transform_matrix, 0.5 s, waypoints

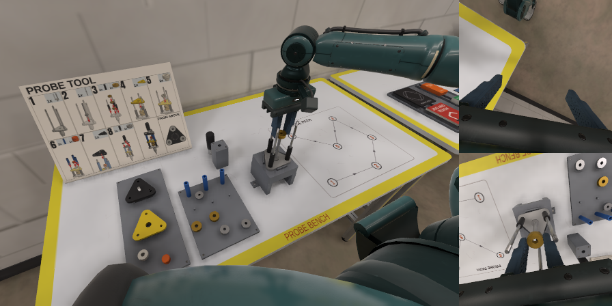R 430 -344 1000, 0 0 -100, 1 100 0, 26. L 278 360 967, 0 -1 -100, -29 96 -1, 110. Base. Head -26 46. Camera 102 -35 1358, 63 -30 -72, -43 -90 0
right matrix: -1.000 0.014 0.002 0.430 0.014 1.000 -0.002 -0.344 -0.002 -0.002 -1.000 1.000; gripper: 0.026
left matrix: -0.957 -0.290 0.000 0.278 -0.290 0.957 -0.005 0.360 0.001 -0.005 -1.000 0.967; gripper: 0.110
base: 0.000 0.000 0.000
head: -0.450 0.798

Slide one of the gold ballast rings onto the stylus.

right matrix: -1.000 0.013 0.002 0.431 0.013 1.000 -0.002 -0.345 -0.002 -0.002 -1.000 0.994; gripper: 0.001
